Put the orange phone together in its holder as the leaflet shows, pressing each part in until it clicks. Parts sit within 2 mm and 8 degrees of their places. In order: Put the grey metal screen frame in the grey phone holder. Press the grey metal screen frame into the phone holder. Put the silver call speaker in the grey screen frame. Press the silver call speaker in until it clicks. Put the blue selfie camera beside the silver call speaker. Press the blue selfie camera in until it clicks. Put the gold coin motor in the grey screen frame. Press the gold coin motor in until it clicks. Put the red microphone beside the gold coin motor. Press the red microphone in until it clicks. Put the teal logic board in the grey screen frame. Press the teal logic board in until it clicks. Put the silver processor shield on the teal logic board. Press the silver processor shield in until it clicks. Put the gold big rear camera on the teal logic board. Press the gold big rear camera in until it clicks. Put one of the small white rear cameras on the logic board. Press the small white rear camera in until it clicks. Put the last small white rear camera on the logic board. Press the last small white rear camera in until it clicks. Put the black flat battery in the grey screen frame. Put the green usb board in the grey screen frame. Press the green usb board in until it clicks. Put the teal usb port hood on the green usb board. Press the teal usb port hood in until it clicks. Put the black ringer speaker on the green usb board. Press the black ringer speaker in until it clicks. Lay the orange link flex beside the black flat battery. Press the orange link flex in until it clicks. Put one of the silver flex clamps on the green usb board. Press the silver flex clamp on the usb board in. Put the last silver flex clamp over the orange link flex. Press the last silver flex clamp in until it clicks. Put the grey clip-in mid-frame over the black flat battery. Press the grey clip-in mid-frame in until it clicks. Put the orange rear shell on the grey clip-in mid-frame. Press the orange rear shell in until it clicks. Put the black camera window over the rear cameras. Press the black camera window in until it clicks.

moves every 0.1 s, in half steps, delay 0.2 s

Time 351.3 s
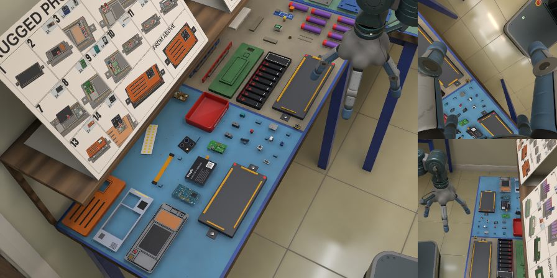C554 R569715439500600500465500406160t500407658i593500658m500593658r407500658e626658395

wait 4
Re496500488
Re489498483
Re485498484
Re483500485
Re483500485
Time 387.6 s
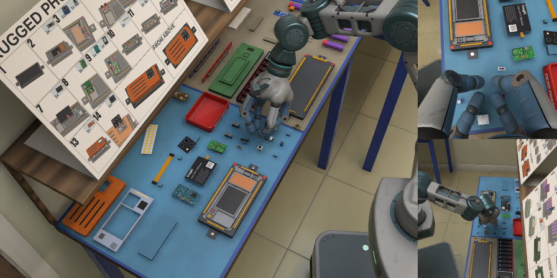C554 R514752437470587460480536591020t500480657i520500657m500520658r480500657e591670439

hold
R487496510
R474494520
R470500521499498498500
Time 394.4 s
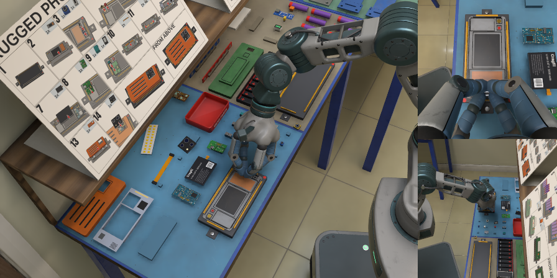C554 R505756409475587457470535589007t500490657i509500658m500516658r483500657e583669429

hold
R502504499m500490495
R502504499
R500504500
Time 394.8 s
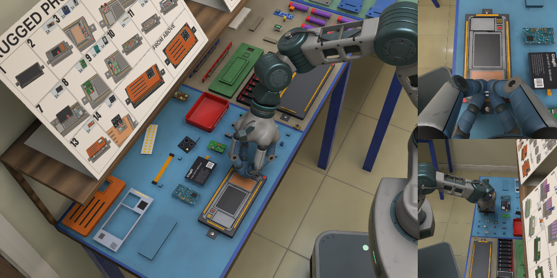C554 R505756408475587457470535589007t500490657i509500658m500516658r483500657e583669429

Rt500505497i492500495m500491495r509500496
R500500500t500499499i499500498m500496498r504500498
R500496500t500493500i508500499m500502499r499500500
R500490500t500491500i510500500m500504500r497500500
R500482500t500488500i513500500m500509500r491500500
R500480500t500484500i517500500m500515500r484500500
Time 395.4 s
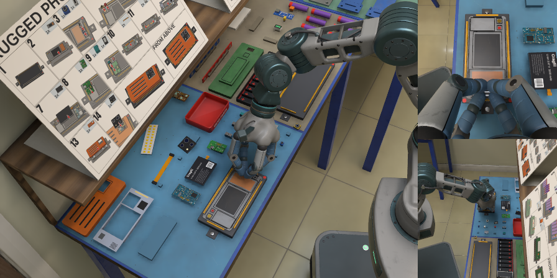C554 R505756408475587457470535589010t500487657i512500657m500517657r483500657e583669429

R500482500i514500500r487500500
R500486500m500508500
R500492500
hold
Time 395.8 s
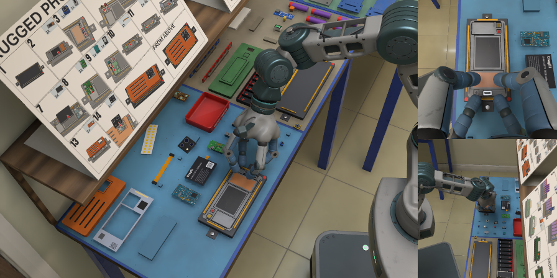C554 R505752408475587457470535589040t500470657i529500657m500529657r470500657e584668429

hold
R509500481
R520502465e520498485
R517508473
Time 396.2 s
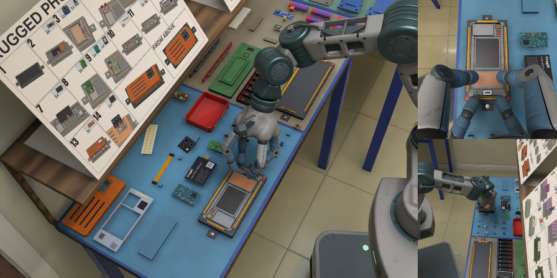C554 R505751408475587457470535589045t500468657i533500657m500532657r467500657e584668429

R505512491
R500512500
R500508500
R501504502
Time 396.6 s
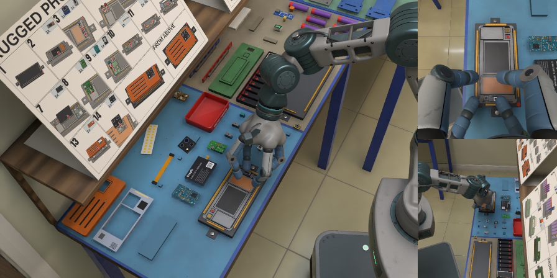C554 R508753404475587457470535589045t500468657i533500657m500532657r467500657e587668426

R499504503
R500502500
R502500499
R501502497
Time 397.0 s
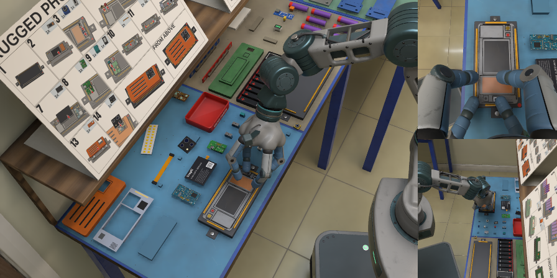C554 R508754404475587457470535589045t500468657i533500657m500532657r467500657e586668427

R499502498
R497504499
R500506500
R501508502m500502501
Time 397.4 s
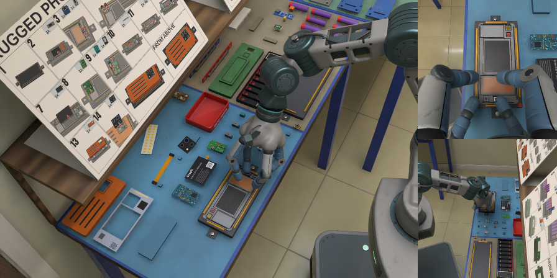C554 R508754404475587457470535589045t500468657i533500657m500532657r467500657e586668426

R501508502
R502508499m500504502
R502508499m500506502
R498502501m500507503
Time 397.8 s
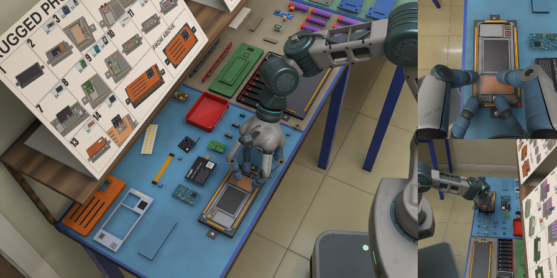C554 R507755404474587457470535589042t500468657i533500657m500529656r467500657e586668427

R496496502m500508503
R497494503
R500492506m500507502
R502490506
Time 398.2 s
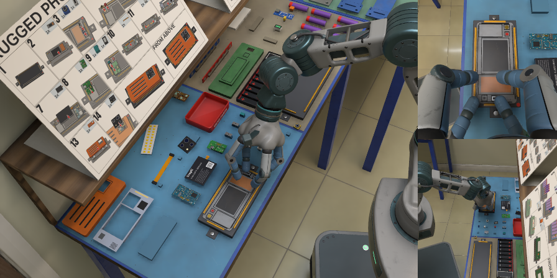C554 R507754404475587457470535589045t500468657i533500657m500532657r467500657e586668427

R497486503m500501500
R484478504m500497499
R473474507
R480482504m500497499
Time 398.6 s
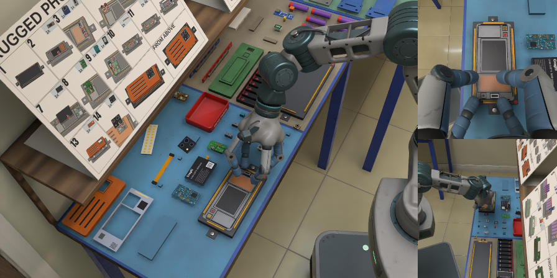C554 R507752405475587457470535589049t500468657i533500657m500536659r467500657e586668427

hold
hold
R498500501
R502500504t500505500i495500500m500494500r506500500
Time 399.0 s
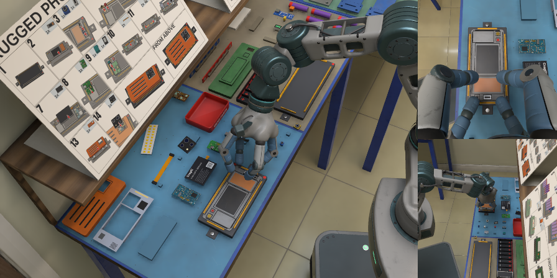C554 R503748406475587457470535589046t500468657i533500657m500533658r467500657e584668428

R515494520500498500500t500511500i489500500m500488500r512500500
R532490541t500511500i489500500m500488500r512500500
R551492563500496500500t500511500i488500500m500487500r512500500
R564500579499494498500t500502499i496500498m500495498r504500498
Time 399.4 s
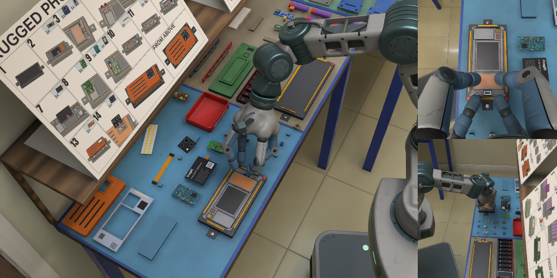C554 R506748409475587457469535588032t500475657i526500657m500526658r475500658e585668429

R569506586499492498500t500509496i486500493m500485493r514500493
R570512588500492500500t500502500i497500499m500496499r503500499e535514535
R572516587500492500500t500508497i488500495m500487494r513500495
R569518581499492498500t500513493i481500489m500480488r519500489
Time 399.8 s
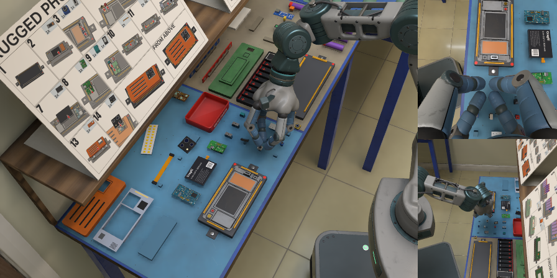C554 R519748426477587456465535587009t500485655i514500654m500513654r487500654e592667434

R551518565499494498500t500499502i503500503m500504503r497500503
R534514544t500499501i500500501m500498500r501500500
R518508523t500507496i488500494m500486492r513500493
Rt500500501i500500501m500499499r501500500
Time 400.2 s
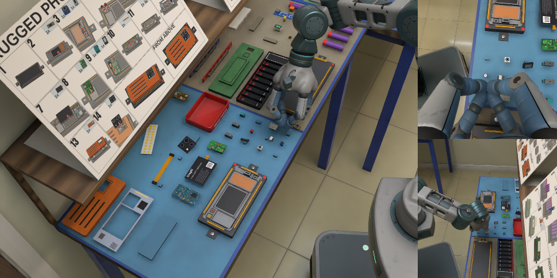C554 R532751442479586454461535585006t500487656i512500655m500512655r488500655e599670441

Rt500504499i493500497m500492496r508500497
Rt500508496i487500492m500485491r514500492
R498500496t500497501i504500502m500504502r496500502
R494506485500504500500t500496502i505500503
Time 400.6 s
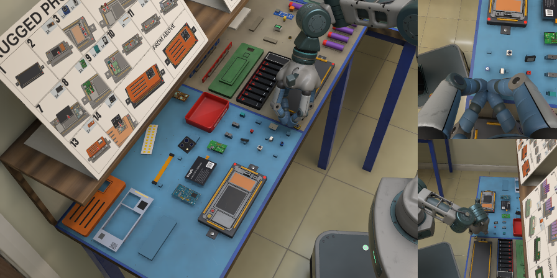C554 R534752444479587454461536585004t500488656i511500655m500511655r490500655e600671442

R488510471500508500500
R486512462500512500500
R485512465500512500500
R485516469
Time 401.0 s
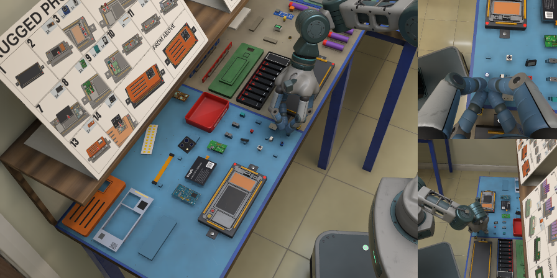C554 R532754439478587455465536587010t500485657i515500657m500515657r486500657e600670440

R486520471
R490518482
R498512494
R500508500
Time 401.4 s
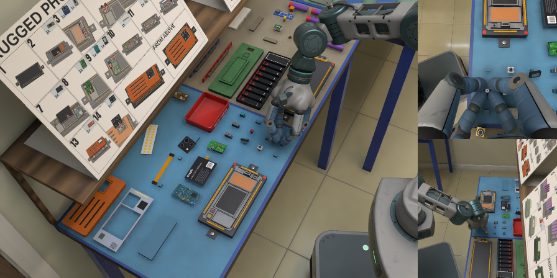C554 R529757433476587456468536588011t500485657i515500657m500515657r485500657e599669437

R500506500t500504500i495500500m500496500r504500500
hold
Rt500505500i495500500m500496500r504500500
Rt500505500i495500500m500495500r505500500
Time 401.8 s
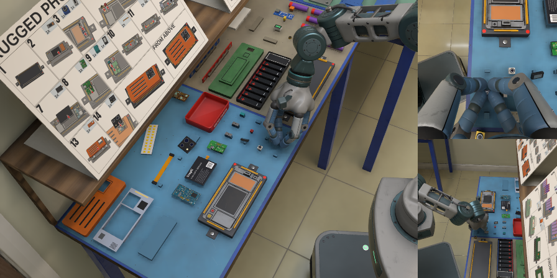C554 R529759433476587456468536588008t500487657i513500658m500513657r487500657e598669437

Rt500506500i494500500m500495500r505500500
Rt500506499i494500499m500494499r506500499
Rt500504497i494500496m500495497r505500497
Rt500507495i489500493m500491494r509500494
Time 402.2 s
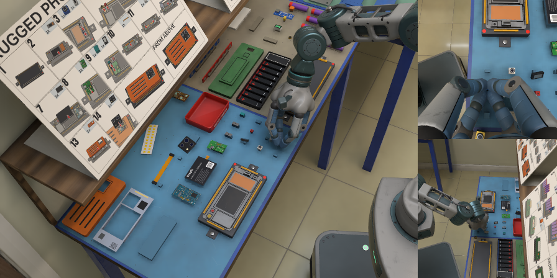C554 R529759433476587456468536588003t500489659i511500660m500512659r489500659e598669437

Rt500508495i488500493m500489493r511500493
Rm500489494
hold
hold
R500496500
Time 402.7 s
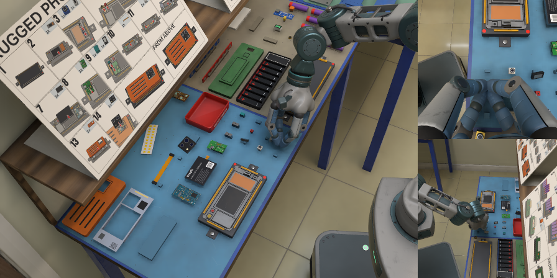C554 R529759433476587456468536588003t500490658i510500658m500512658r489500658e598669437

R501490502
R504482509
R510476519
R521472543e519504514
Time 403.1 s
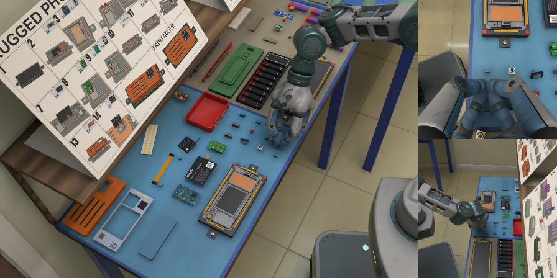C554 R529758433476587456468536588002t500490658i510500658m500511658r489500658e599669437

R527474563
R520486546
R504498516500500500500
hold
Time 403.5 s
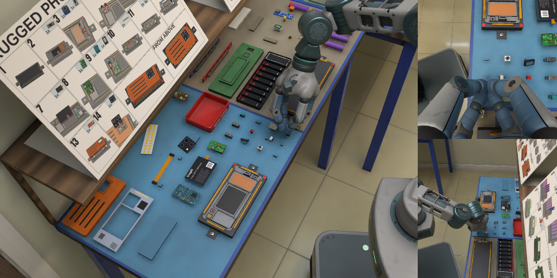C554 R533752441476587457469535588002t500490658i510500658m500511658r489500658e602670440

hold
hold
R487494479
R473488457
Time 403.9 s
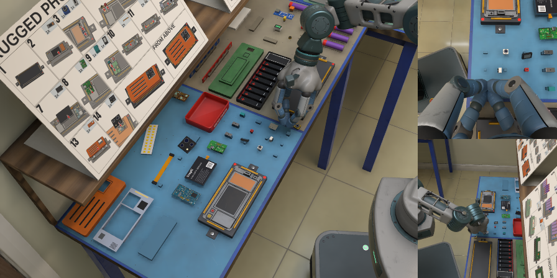C554 R534752444475587457469535588002t500490658i510500658m500511658r489500658e602670441

R459488435
R450490419
R446494414
R445500412
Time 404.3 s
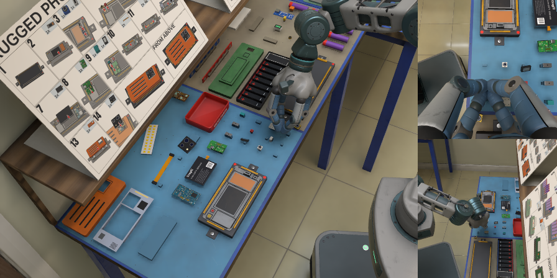C554 R528750435476587456469535588002t500490658i510500658m500511658r489500658e599668437

R444506413e467502473
R448512418e466506475
R462516436e471506482
R474518459e481506486
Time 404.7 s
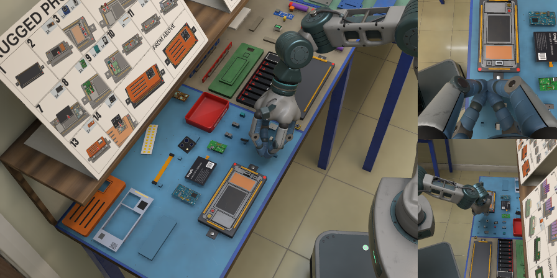C554 R516750416476587457469535588002t500490658i510500658m500511658r489500658e593667431

R487512479
hold
hold
R501500502
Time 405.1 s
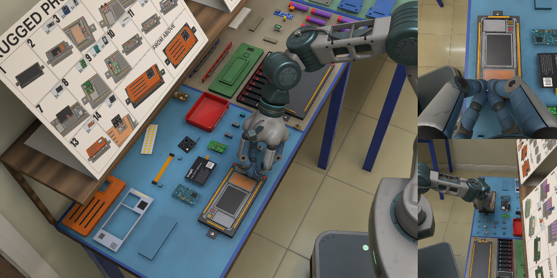C554 R510754406476587457469535588002t500490658i510500658m500511658r489500658e588668428

R501500502500502500500
R501502502
R500508500
R500512500
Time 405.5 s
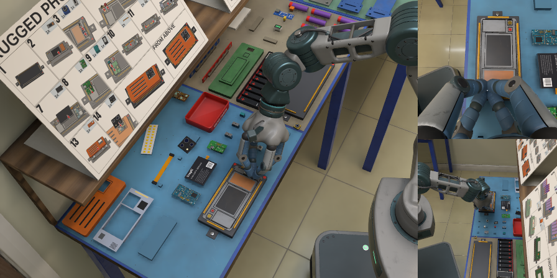C554 R510754406475587457469535588002t500490658i510500658m500511658r489500658e588668428

R500510500
R500506500
R500506500
hold
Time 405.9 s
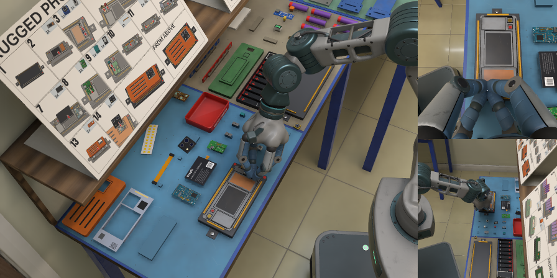C554 R510756406475587457469535588002t500490658i510500658m500511658r489500658e587668428

R500504500
hold
R501504502
hold
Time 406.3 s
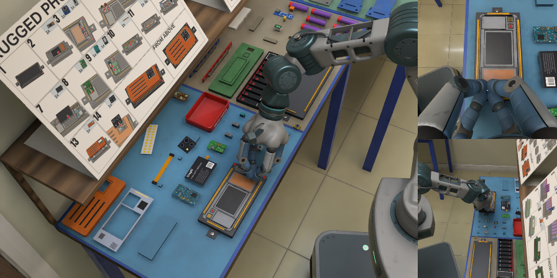C554 R510756406475587457469535588003t500490658i510500658m500512658r489500658e587669428

R500504500
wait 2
Rt500507497i490500495m500490495r510500495
R501502502t500502498i495500497m500495497r505500497
R501498502t500497499i502500499m500501499r499500499
R501490502t500495499i505500499m500504499r496500499
R500484500t500491500i509500499m500508500r491500500
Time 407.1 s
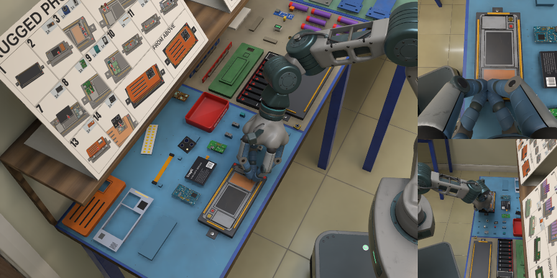C554 R510757406475587457469535588004t500489658i511500658m500512658r489500658e587669428

R499480498t500485500i515500500m500515500r485500500
R500482500i513500500
R500486500t500493500
R500492500
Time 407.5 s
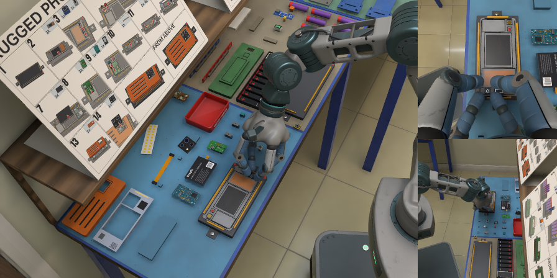C554 R510753406475587457469535588027t500476657i522500658m500522658r478500658e588668427

hold
R500498500
hold
hold
R507500482
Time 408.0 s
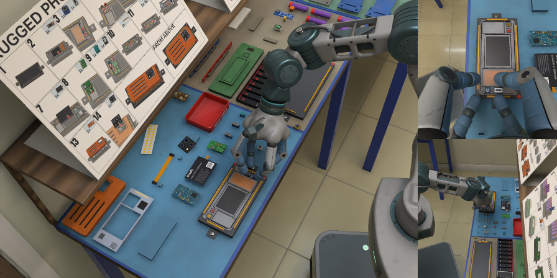C554 R510752407475587457469535588037t500472657i528500658m500528658r472500657e589667427

R514502466
R511506476
R503510492
R500512500
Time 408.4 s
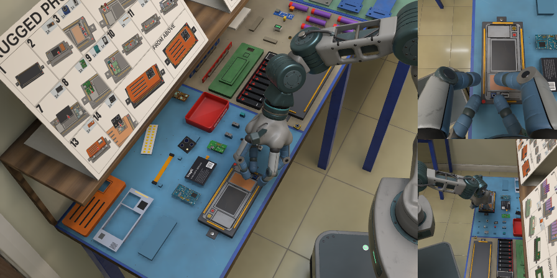C554 R512752402475587457469535588037t500472657i528500658m500528658r472500657e590666426

R500510500
hold
R499502503
R500502500
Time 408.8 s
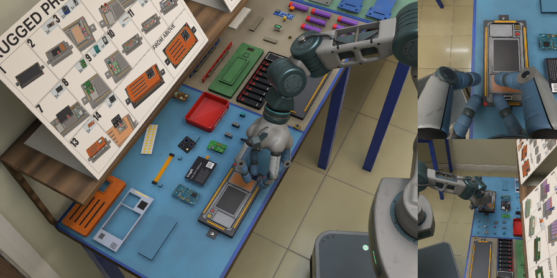C554 R512754402475587457469535588036t500472657i528500658m500528658r472500657e590667425

R504500498
R501502497
hold
hold
R500504500
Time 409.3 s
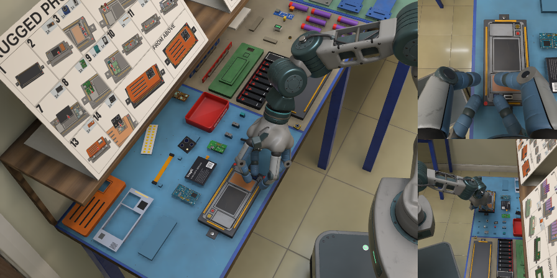C554 R512754402475587457469535588036t500472657i528500658m500527657r472500657e590667425

R501506502m500502501
R501508502
hold
Rm500505502
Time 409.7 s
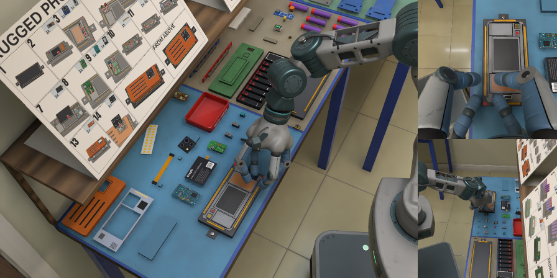C554 R512755402475587457469535588034t500472657i528500658m500525656r472500657e590667425

R500502500
R498498501m500506502
R499494503m500507503
R500492506
R502490504
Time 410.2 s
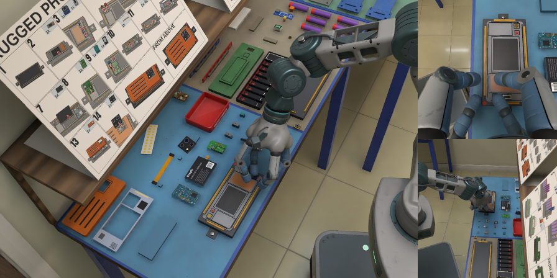C554 R512754402475587457469535588035t500472657i528500658m500527657r472500657e589667426

R499486503m500499499
R486478504m500497499
R476472506m500497499
R480482504m500498499
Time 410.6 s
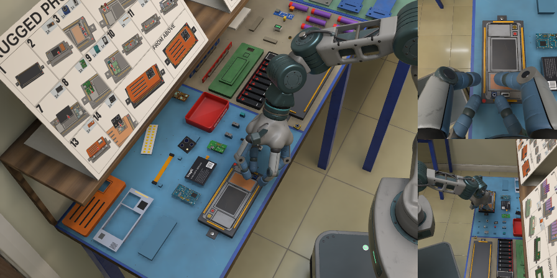C554 R512752403475587457470535588039t500472657i528500658m500530659r472500657e590666426

hold
hold
hold
R514512492
R526522485
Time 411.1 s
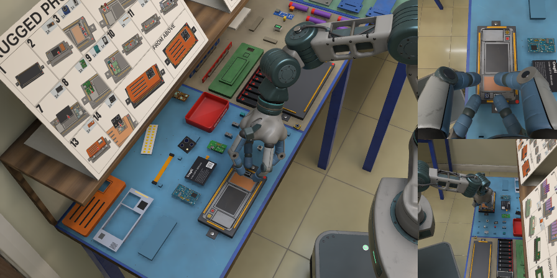C554 R508749404475587457469535588036t500472657i528500658m500528657r472500657e588666427

R521520487
R507516495
R500514500
R500510500
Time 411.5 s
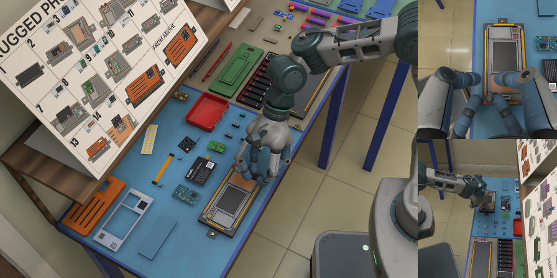C554 R512752402475587457469535588036t500472657i528500658m500528657r472500657e590666425

R500504500
R499502503
R501500502
R504500498
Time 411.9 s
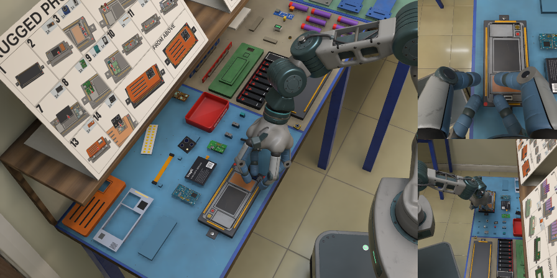C554 R512754402475587457469535588036t500472657i528500658m500528657r472500657e590666425

R501500497
R497502499
R498504501e504506498
R501504502
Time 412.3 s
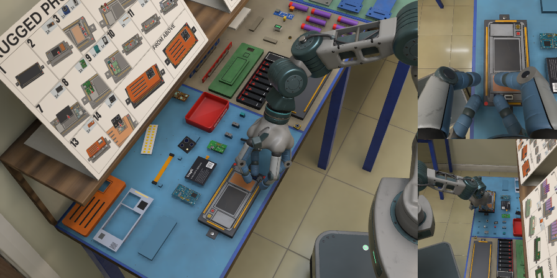C554 R512754402475587457469535588036t500472657i528500658m500528657r472500657e590666425

R503506501m500502501
R500508500498500501500
Rm500504502
hold
